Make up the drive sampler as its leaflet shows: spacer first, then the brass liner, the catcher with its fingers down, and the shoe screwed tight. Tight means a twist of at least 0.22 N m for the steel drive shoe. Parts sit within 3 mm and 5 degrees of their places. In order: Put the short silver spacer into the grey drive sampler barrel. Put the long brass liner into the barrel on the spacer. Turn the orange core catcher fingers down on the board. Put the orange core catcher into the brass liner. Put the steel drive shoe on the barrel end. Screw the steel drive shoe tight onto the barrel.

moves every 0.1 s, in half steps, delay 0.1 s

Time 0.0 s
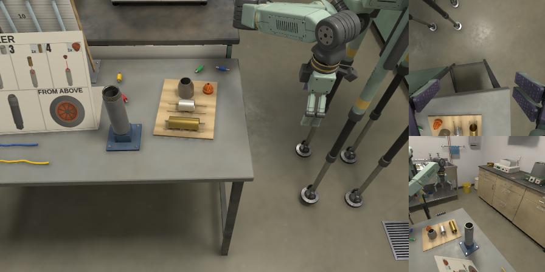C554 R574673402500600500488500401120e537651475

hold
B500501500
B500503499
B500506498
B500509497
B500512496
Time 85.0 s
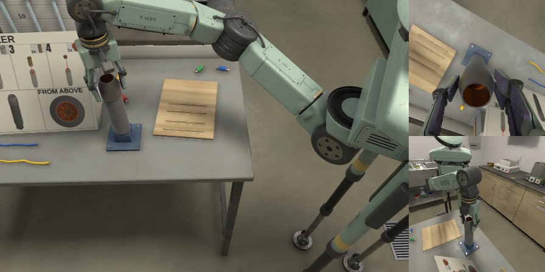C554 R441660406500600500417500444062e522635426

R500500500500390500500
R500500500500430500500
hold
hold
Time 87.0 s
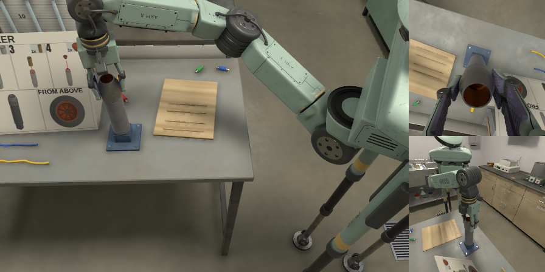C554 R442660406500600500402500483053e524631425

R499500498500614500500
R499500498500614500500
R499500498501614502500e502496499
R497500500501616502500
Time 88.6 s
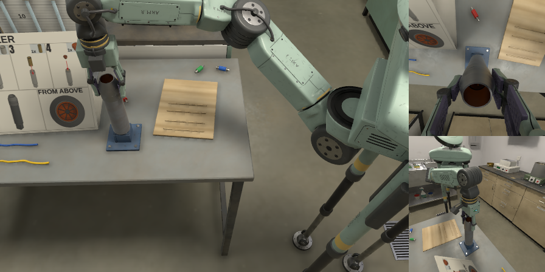C554 R442660405500600500600500499053e527623423

R497500500500620500500e501490492
R498500501501612502500e506484495
R497500500500574500500
R497500500500530500500
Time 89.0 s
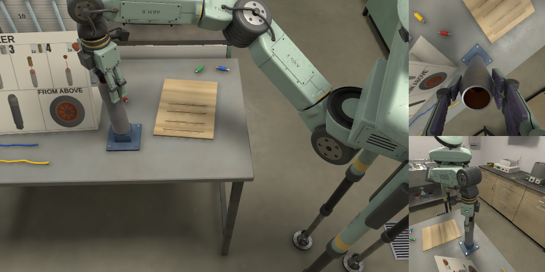C554 R442660405500600500568500426053e528622422

hold
hold
R497500500500502500523
hold
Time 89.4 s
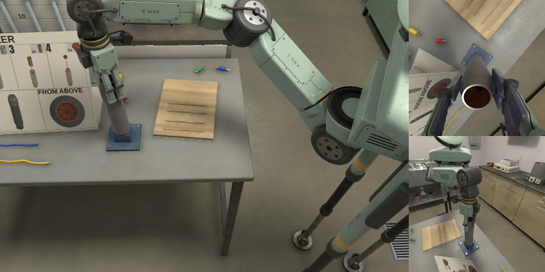C554 R442660405500600500558500419053e528622422

hold
R500500500
hold
hold
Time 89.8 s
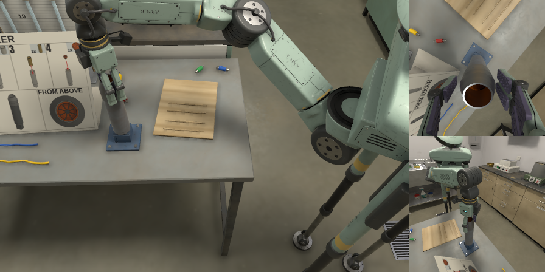C554 R442660405500600500557500418075e527622422

R500494500
R500466500
R502436499
R507424496
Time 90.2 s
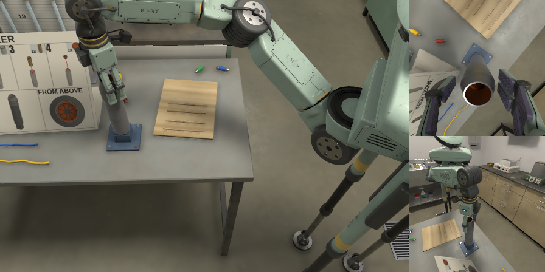C554 R441658405500600500557500418076e527621421

R517430496e500486484
R535442492e513492510
R549458490e524494529
R546470490e526496528
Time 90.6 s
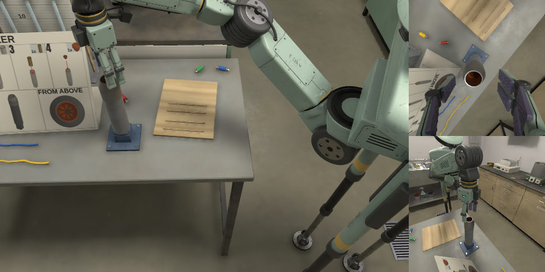C554 R445643404500600500557500418076e527618418

R532482494e518498519
R513492497e508500509
R504498499e501500502
Re500502500
